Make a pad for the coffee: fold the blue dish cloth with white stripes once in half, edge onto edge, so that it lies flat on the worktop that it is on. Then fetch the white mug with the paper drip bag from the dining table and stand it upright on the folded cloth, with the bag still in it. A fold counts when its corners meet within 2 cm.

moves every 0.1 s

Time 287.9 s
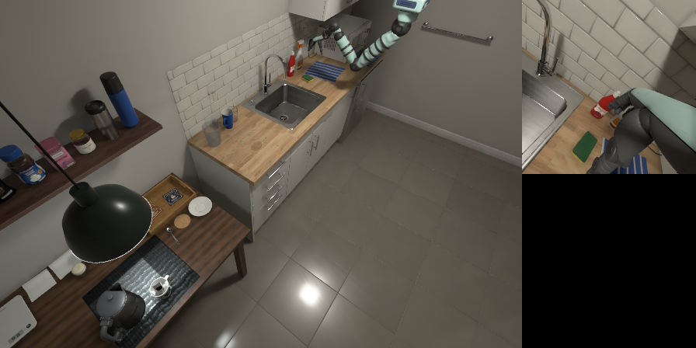C551 R607742762500600500422500562096t515488623i526605624m505606625r484606622l460602603e680748716

hold
R502505502t500503501i500497501m500496500r500496500l501497501
R506513505501500499500t500507501i499493501m500493500r501493500l501495503
R512524508502500498500t500510501i499490501m500490500r501490500l502493503
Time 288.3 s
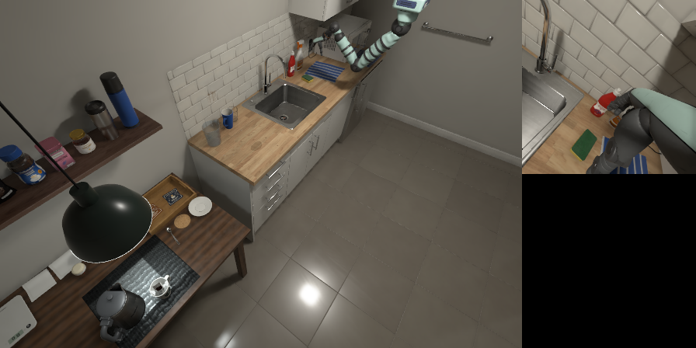C551 R608745763501600501422500562096t515491624i526602626m505603625r484602622l461599605e682749715

R517534510503500498500t500511500i499490500m500489500r501490500l501494503
R521541509503499499500t500510500i499490500m500489500r501490500l501495502
R524544507503499499500t500511500i499490500m500489500r501489500l501494502
R525544504502499498500t500511500i499490500m500489500r501489500l502492502
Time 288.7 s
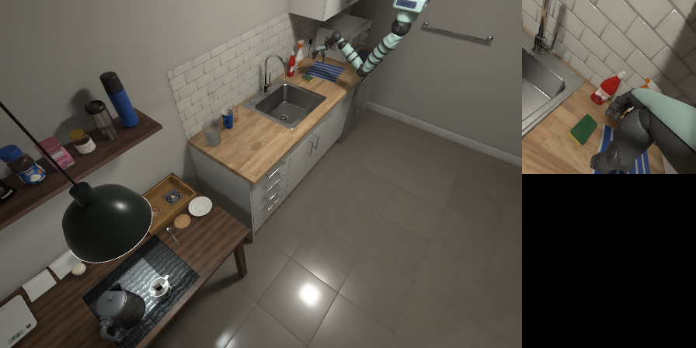C551 R619765767504600506421499562065t515506624i524587626m505587625r486587622l463590608e694756710

R525543501501498499500t500511500i499490500m500489500r501489500l502491501
R525543496500497500500t500511500i499489500m500489500r501489500l502490501
R526544492500497500500t500510500i499489500m500489500r501490500l502490500
R525542489499497500500t500508500i500495500m500495500r500495500l501494500
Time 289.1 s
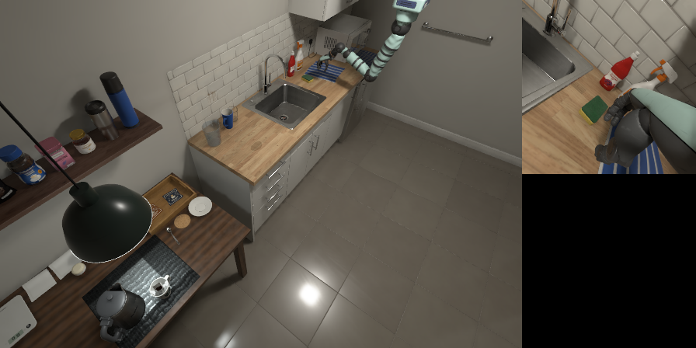C551 R630784765504600506419500558039t515519624i523573626m505573625r487574622l466578609e708762700

R526540485498497501500t500502500i500496500m500496500r500496500l501495500
R524537481497497502500t500499500m500499500l501495500
R523535478496497502500t500502499i500496499m500498499l501496500
R518528480497497501500t500501500i500500499m500499500l500499500
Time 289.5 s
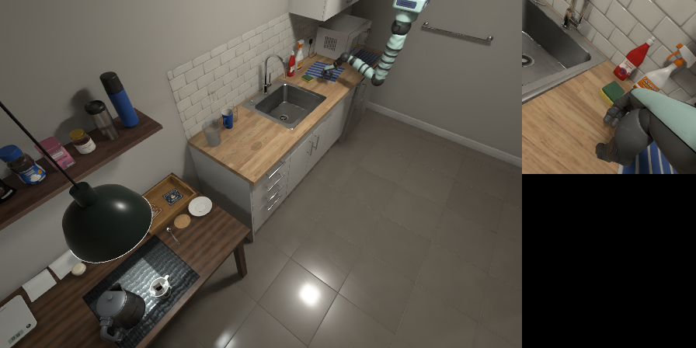C551 R640800756502600501416501554034t515521624i523570625m505571625r487571622l467572609e719764690

R513520484498498501500t500502500i500501500l500499500
R506511490498499501500
Rm500501500
hold
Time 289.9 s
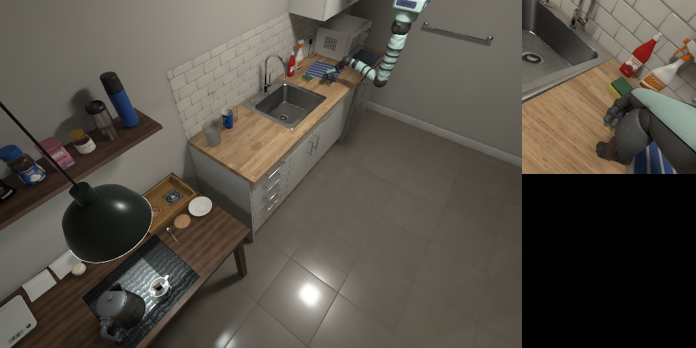C551 R643804753501600499415501553034t515522624i523572626m505571625r487571622l467572609e723764685

hold
hold
B500496500
B500486500
R501500501 B500472500
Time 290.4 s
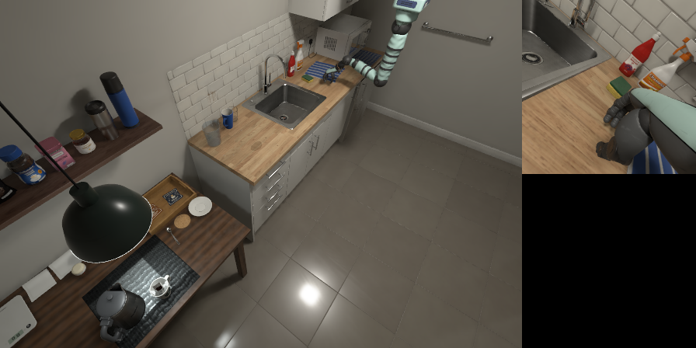C551 R644804754501600499415501553034t515522624i523572626m505572625r487571622l467572609e724764687

B500459500
B500450500
B500444500
B500441500
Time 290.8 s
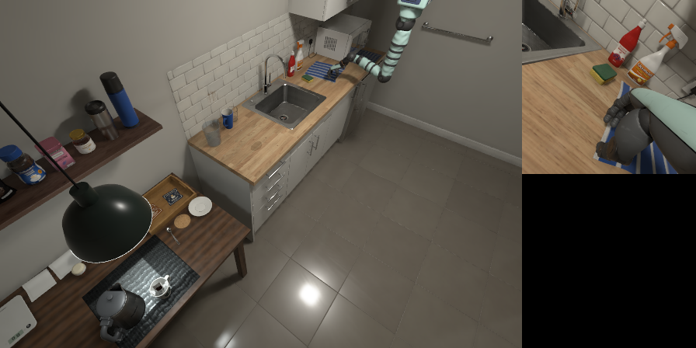C551 R657804771501600499415501553034t515522624i523572626m505572625r487571622l467572609e737764704

B500441500
B500446500
B500454500
B500465500
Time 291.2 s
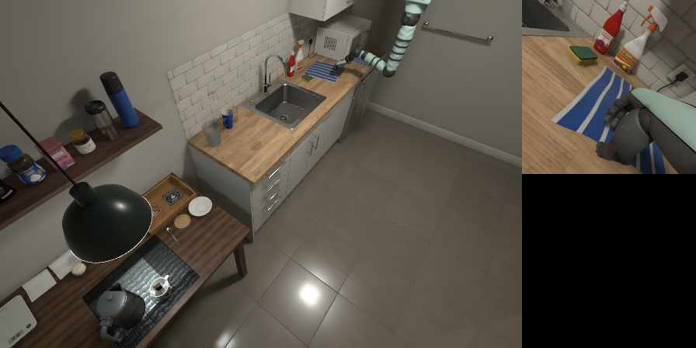C551 R673804790501600499415501553034t515522624i523572626m505572625r487571622l467572609e752764723

B500477500
B500490500
hold
hold
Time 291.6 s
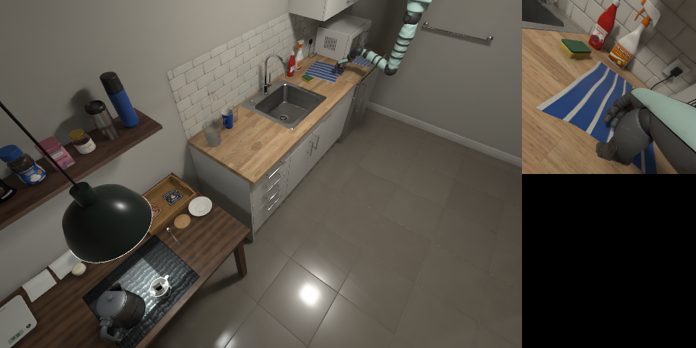C551 R677804795501600499415501553034t515522624i523572626m505572625r487571622l467572609e756764728

hold
hold
hold
R499507503499501499500
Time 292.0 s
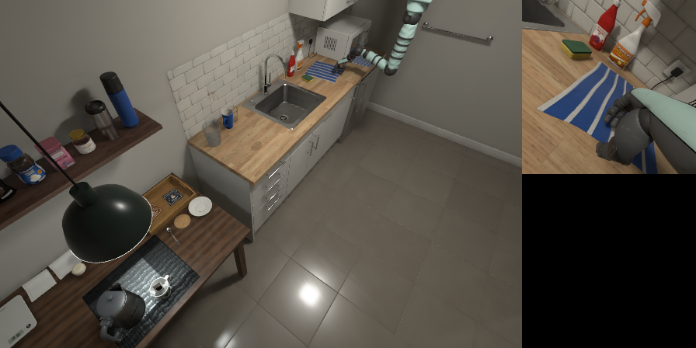C551 R676805795501600499415501553034t515522624i523572626m505572625r487571622l467572609e756764727

R497515506499501498500
R497515506499500498500
R498513504
R499512503
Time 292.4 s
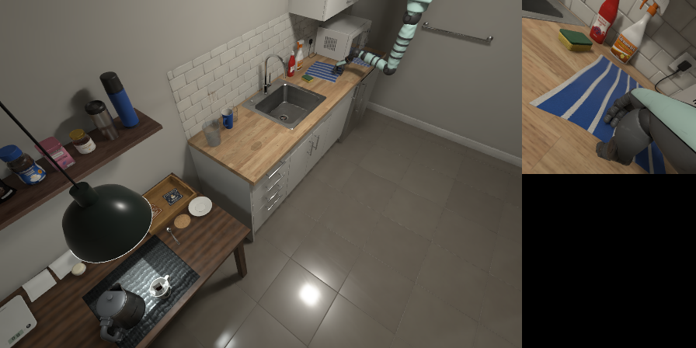C551 R675811797503600497416504554034t515522624i523572626m505572625r487571622l467572609e755764729

R500511500
R501506500
R502504499500501499500
hold
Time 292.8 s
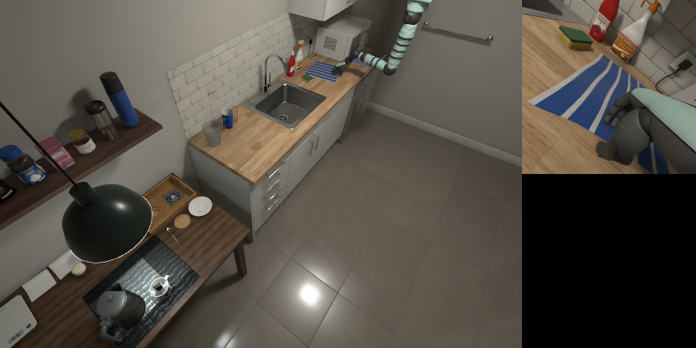C551 R675813798503600498416503554033t515522624i523570625m505571625r487571622l467572609e755764729

hold
R507503494
R513502489
R518502485i500501500
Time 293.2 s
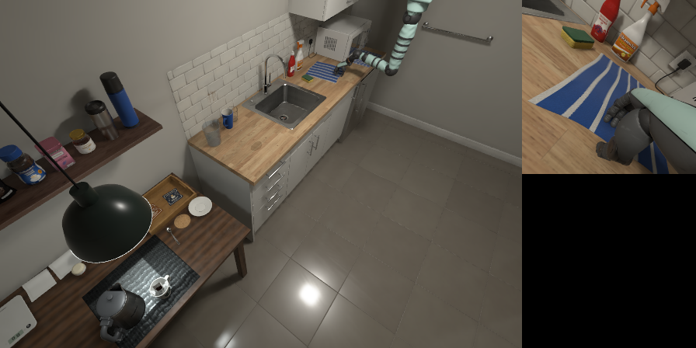C551 R678812795503600498416503554034t515522624i523572625m505572625r487571622l467572609e757764726

R520502483
R522502481
R522502480i500499500
R522502481i500498500
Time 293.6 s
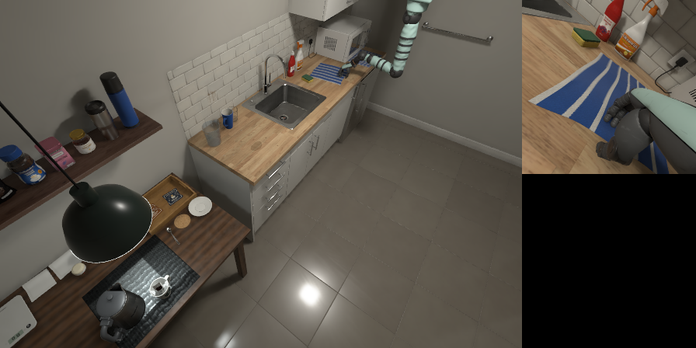C551 R686812788503600498416503554035t515522624i523573625m505572625r487571622l467572609e763763717

R521502482
R517502485
R512501488
R506494492i500498500
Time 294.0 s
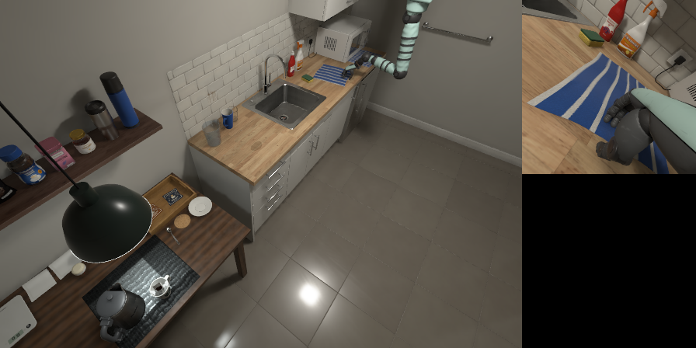C551 R694812781503600498416504554034t515522624i523572625m505572625r487571622l467572609e768761709

R500486492
R491483485500499500500i500499500
R486486475500498501500i500501500
R485491472501498501500
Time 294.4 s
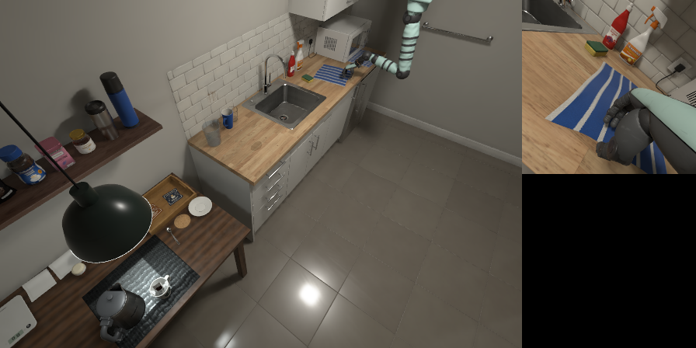C551 R689806773503600498415503553034t515522624i523571625m505572625r487571622l467572609e772761708

R485494474501498501500
R487496476
R489496480501499502500
R492498486
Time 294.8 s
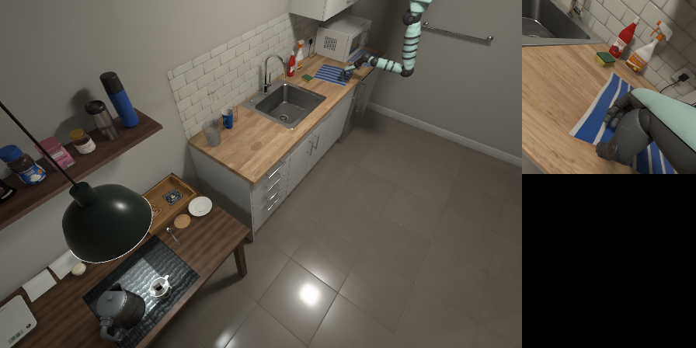C551 R684804763501600500414501551034t515522624i523571625m505572625r487571622l467572609e781760714

R497499493
hold
hold
hold
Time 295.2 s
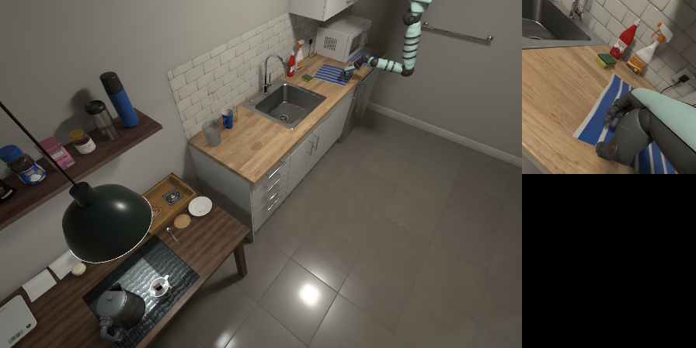C551 R684804762501600500414501551034t515522624i523571625m505572625r487571622l467572609e783759716

R497505496
R494509491500499500500
R492512488501499501500
R493513488501499501500
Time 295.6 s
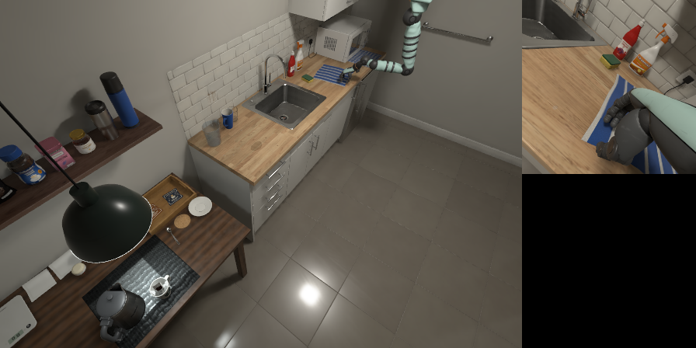C551 R681808758500600501413500550034t515522624i523571625m505572625r487571622l467572609e783760719

R495512491500499501500
R497510496
R499510498
R500509499
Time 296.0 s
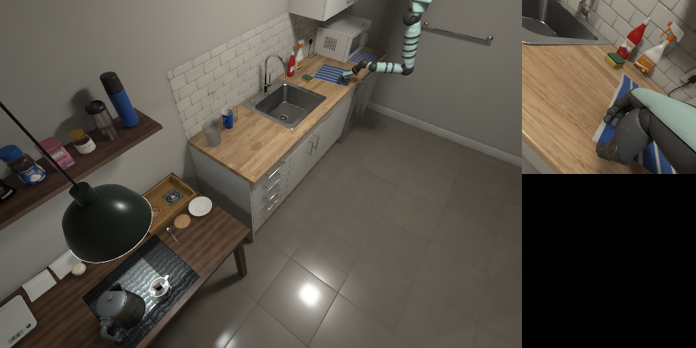C551 R680813757499600500413499550034t515522624i523571625m505572625r487571622l467572609e784760721

R500505500
hold
hold
R500502501t500503500i500497500m500497500r500496500l501497500
R499502501t500505500i500496500m500495500r500495500l501495500
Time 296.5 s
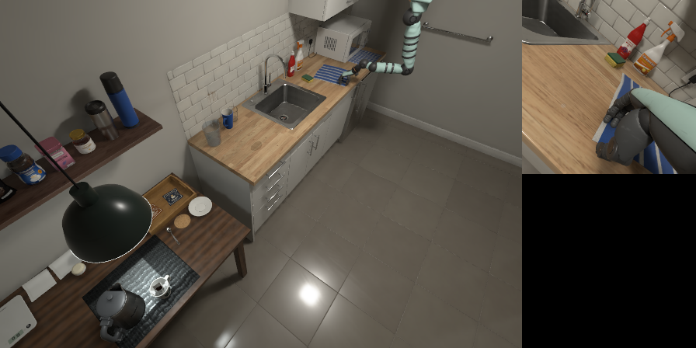C551 R680813757499600500413499549034t515522624i523570625m505571625r487571622l467571609e783760721

R498502501i500496500r500495500
R498502501t500506500i500496500m500495500r500495500l501495500
R498502502t500506500i500496500m500495500r500495500l501495500
Rt500506500i500496500m500495500r500495500l501495500
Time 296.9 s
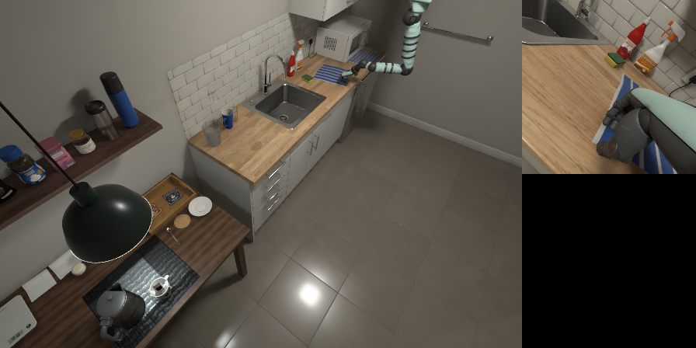C551 R679813757499600500413499549025t515524625i522565625m505564625r488563622l468564609e782760721

R498502502t500507499i500496500m500495500r500494500l501495500
Rt500508499i500495500m500495500r500494500l501495500
R498502501t500508499i500495500m500495500r501494500l501495500
R499502501i500496500m500495500r501494500l501495500
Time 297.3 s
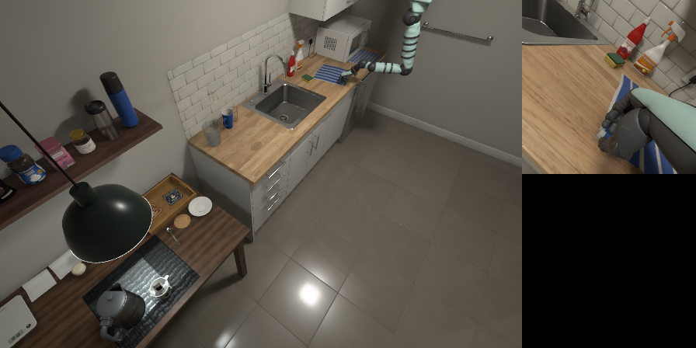C551 R678813758499600500413499550014t515530624i522560625m505559625r488557622l470558609e782760721

R499502501t500505500i500495500m500495500r501494500l501495500
R499502501t500504500i500496500m500495500r501494500l501495500
R499502501t500505500i500495500m500495500r501494500l501495500
R499502501t501506500i500495500m500495500l501495500
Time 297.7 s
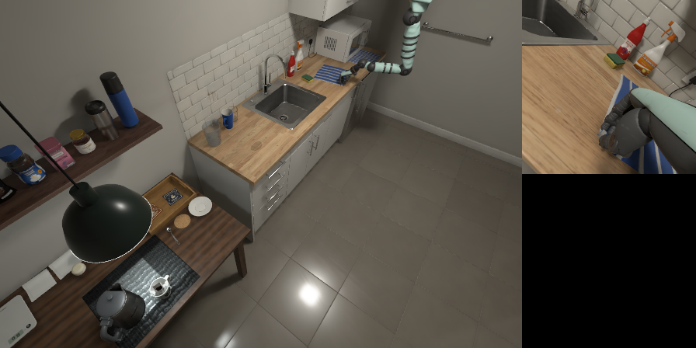C551 R677813758499600500413499550004t514534625i521554625m505552625r489548622l471552609e781760721

R499502502t501507500i500495500m500495500l501496500
R498502502t501508500i500495500m500495500
R498503501t500509499i500495499
R498503501t500511499
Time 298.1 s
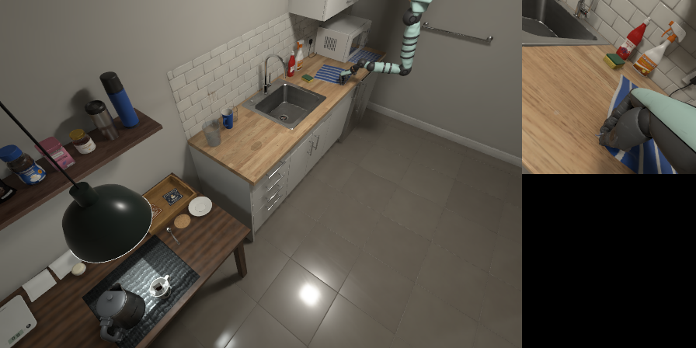C551 R676812759499600500413499550000t514535626i521549625m505548626r489547622l472549609e780761721

Rt501511498i500498500
R499503501t502514496i500496498m500497498
R498498502t502516495i499494498m500496498
R495491504
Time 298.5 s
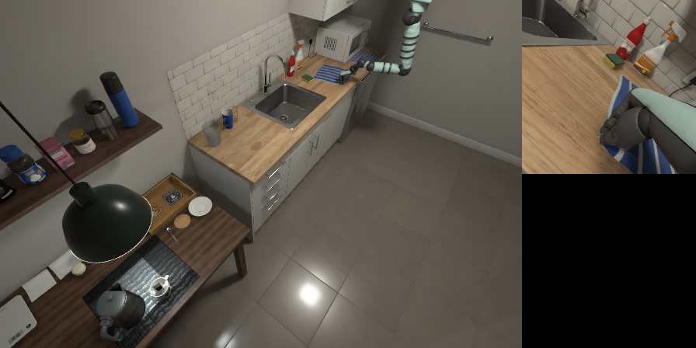C551 R676812759499600500413499550000t514536626i520548625m505548626r489547622l472548609e779761721

R492484505500500499500
R491480505
R491482505
R494487504
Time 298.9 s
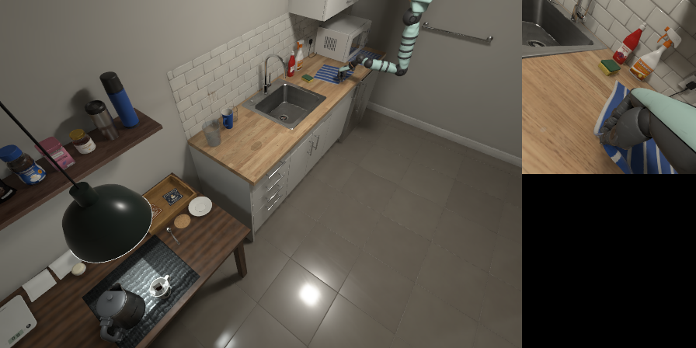C551 R672804761500600500413500550000t514537626i521549625m505548626r489547622l472548609e774762723

R497493502
hold
hold
hold
R496492503
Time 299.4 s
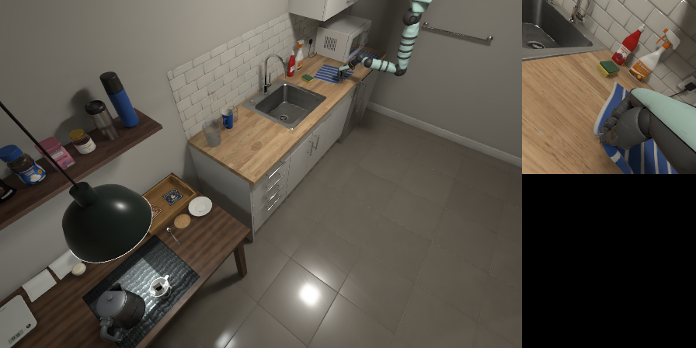C551 R671803762500600500413500550000t514537626i521549625m505548626r489547622l472548609e772762723

R492482506
R485476510
R481475512500500500500
R473477516501500502500
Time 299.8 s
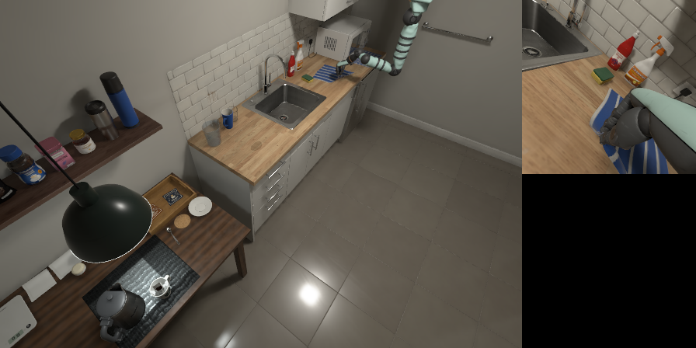C551 R665793765500600500413500550000t514537626i521549625m505548626r489547622l472548609e761764726

R467484519502500503500
R465499521501502500500
R465514521499503498500
R467525521499503499500
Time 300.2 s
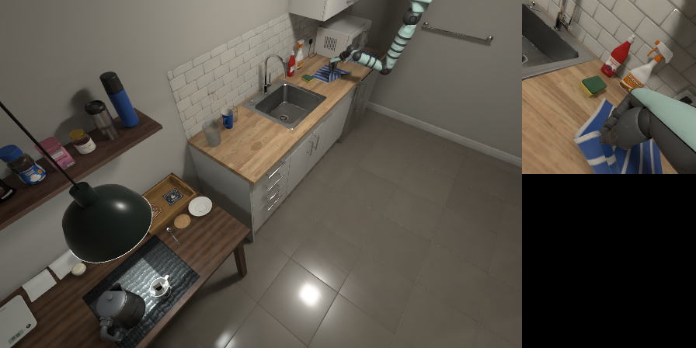C551 R650792774499600501414499551000t514537626i521549625m505548626r489547622l472548609e745763731

R471530519500503500500
R470529518501504501500
R470524518501504502500
R474519517501504503500
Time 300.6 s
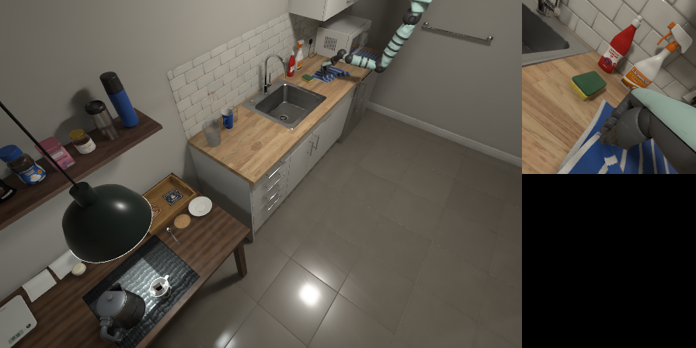C551 R636804783499600501417499556000t514537626i521549625m505548626r489547622l472548609e735761735

R478513514501504503500
R482510511501503502500
R485507510502503501500
R490505507501502501500
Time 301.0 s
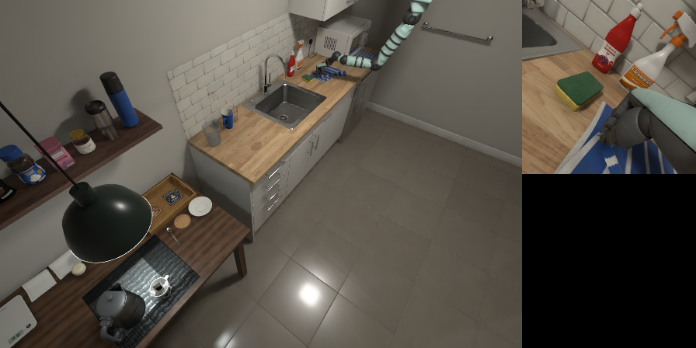C551 R628809789497600503420496560000t514537626i521549625m505548626r489547622l472548609e727759738

hold
hold
hold
hold
R499499500
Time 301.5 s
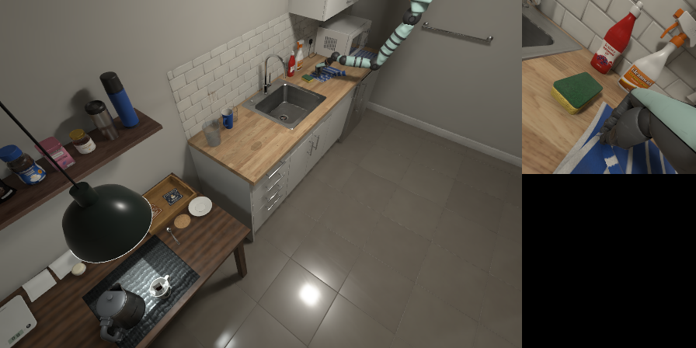C551 R627809789496600503421495561000t514537626i521549625m505548626r489547622l472548609e727758739

R495496502500502500500
R490492505500504500500
R485492508500505500500
R482494510500506500500
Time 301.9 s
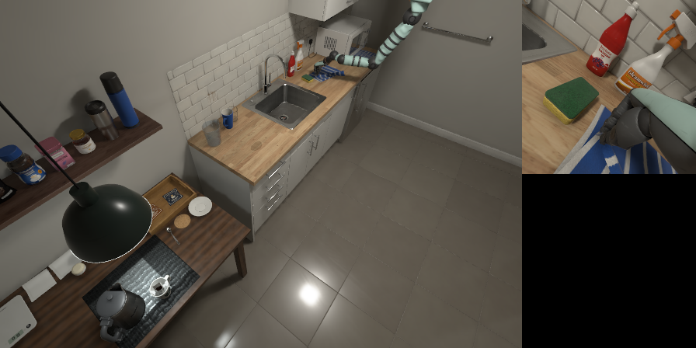C551 R623807791496600503424495565000t514537626i521549625m505548626r489547622l472548609e721756740

R483500509500507500500
R485505508501507500500
R488508506501506500500
R490508505500505500500
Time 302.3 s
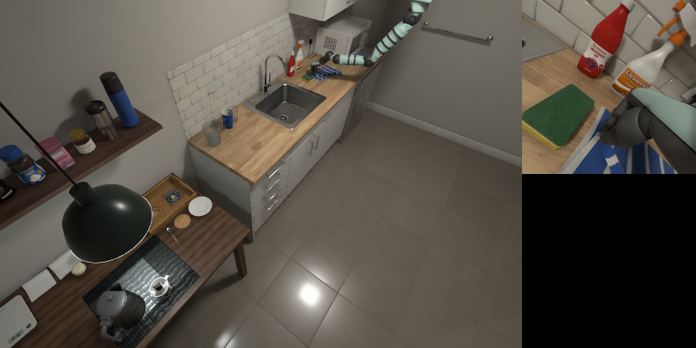C551 R616808795496600504431495572000t514537626i521549625m505548626r489547622l472548609e712752742

R495505503500503500500
R498501501
hold
hold
hold
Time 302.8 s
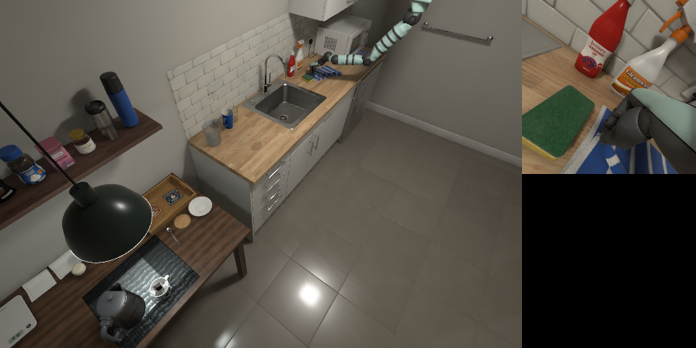C551 R614809795496600504433495574000t514537626i521549625m505548626r489547622l472548609e710750742

R500506500
R502511499
R509508495500498500500
R517504491500497500500
